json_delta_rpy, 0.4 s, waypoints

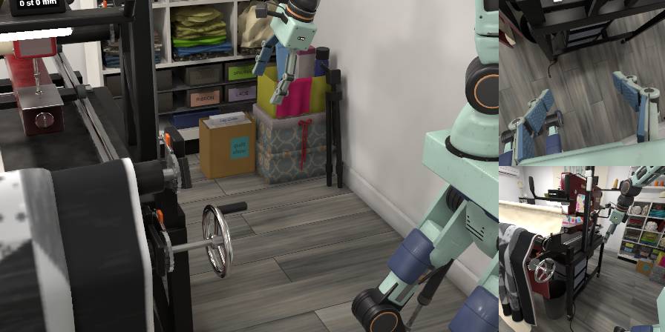R 397 -317 1037, 26 -26 -93, -4 -97 26, 107. Camera 1012 1067 1597, -34 -82 -45, -93 38 2

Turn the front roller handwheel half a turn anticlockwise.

{"arm": {"position": {"x": 62.8, "y": 84.1, "z": -44.3}, "rotation": {"roll": 1.0, "pitch": -15.9, "yaw": -6.0}, "grip": 0.63}}
